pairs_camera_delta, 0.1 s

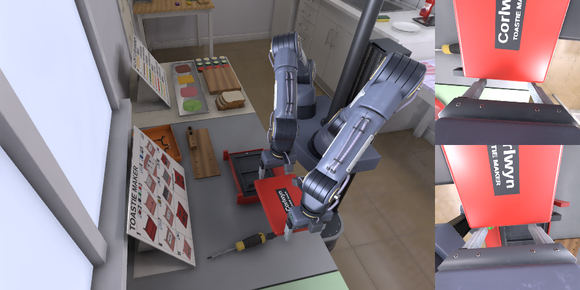R 210 112 997, 0 71 70, -98 15 -14, 90. L 260 268 824, 1 74 67, 98 -15 14, 90. Base. Camera 1691, -1 -73 -69

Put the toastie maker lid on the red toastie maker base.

R: position x=-1 y=-4 z=-2 rotation rx=-1.5 ry=+0.4 rz=+0.0 grip=-1 | L: position x=-6 y=-13 z=+14 rotation rx=+1.3 ry=+0.0 rz=+0.3 grip=-1 | base forward=+0 left=+0 turn_left=+0.0
